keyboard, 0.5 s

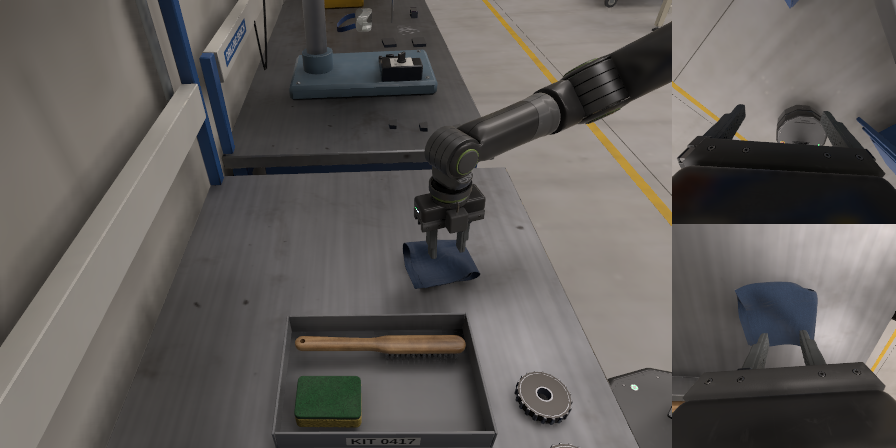R 175 586 613, 7 100 1, 98 -7 19, 44. L 596 553 -88, 0 100 0, -69 0 72, 110. Camera 1547, -3 65 76, 100 5 0

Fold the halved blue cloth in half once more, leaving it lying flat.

R> a10 f8 s15 i1 q1 l4 z64
